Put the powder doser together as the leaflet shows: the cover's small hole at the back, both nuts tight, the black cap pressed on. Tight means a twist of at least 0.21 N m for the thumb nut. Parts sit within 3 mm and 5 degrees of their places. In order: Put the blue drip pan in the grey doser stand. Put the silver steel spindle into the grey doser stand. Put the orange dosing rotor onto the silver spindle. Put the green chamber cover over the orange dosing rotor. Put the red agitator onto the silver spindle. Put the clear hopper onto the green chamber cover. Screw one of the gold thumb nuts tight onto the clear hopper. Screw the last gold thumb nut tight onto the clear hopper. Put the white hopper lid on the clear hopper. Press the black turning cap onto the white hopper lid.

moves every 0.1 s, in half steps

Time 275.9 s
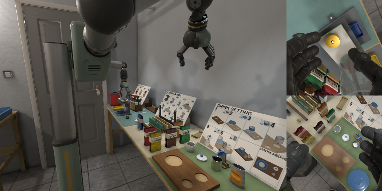C511 R554492396522577560594500467079t500451645i523547646m500547647r477548647e482470317 L449566607500600500403500524044t500531645i523471646m500469647r477472646e381480590

L498476494e502480503
L499474496m500501500r500499500e498484501
L497474492e497478502
L496472495e500478503
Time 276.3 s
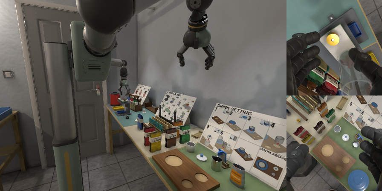C511 R554492396522577560594500467079t500451645i523547646m500547647r477548647e482470317 L449561606500600500403500524044t500531645i523471646m500470647r477471646e381475590

L498472497e500480503
Re499496498 L495476494e498478501
Re499496498 L496478495e498480501
L496482495
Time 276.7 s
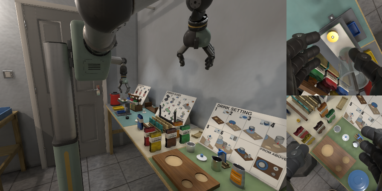C511 R554492396522577560594500467079t500451645i523547646m500547647r477548647e481469317 L449556605500600500403500524044t500531645i523471646m500470647r477471646e380470590

L496484495
L496484495
L498482497
L498482497
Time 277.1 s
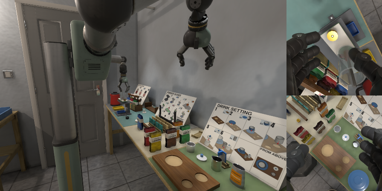C511 R554492396522577560594500467079t500451645i523547646m500547647r477548647e481469317 L448552604500600500403500524044t500531645i523471646m500470647r477471646e379468590

L496482495
L498488497
hold
hold
hold
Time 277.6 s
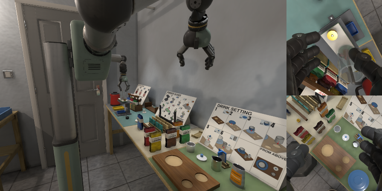C511 R554492396522577560594500467079t500451645i523547646m500547647r477548647e481469317 L448551604500600500403500524044t500531645i523471646m500470647r477471646e379466590

hold
L504500485512504493500
L512504466527510485500
L527510433537520480500
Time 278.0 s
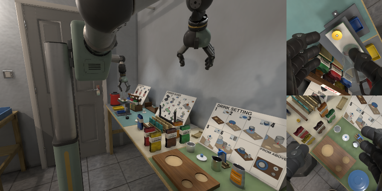C511 R554492396521577560594500467079t500451645i523547646m500547647r477548647e481469317 L451552599507599513404503529044t500531645i523471646m500470647r477471646e376467589

L543516404542528476500
L550522389534532475500
L554524391523534478500
L554528391517534483500
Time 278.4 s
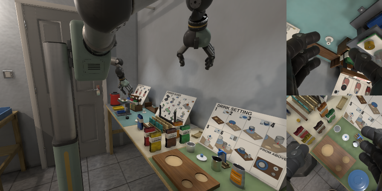C511 R554492396522577560594500467079t500451645i523547646m500547647r477548647e482469317 L462556576528591531415508552044t500531645i523471646m500470647r477471646e381468591

L552528395509534486500e586506519
L552528392502534489500e595508514
L550526396498534494500e600514508
L550528396496536498500e606516502
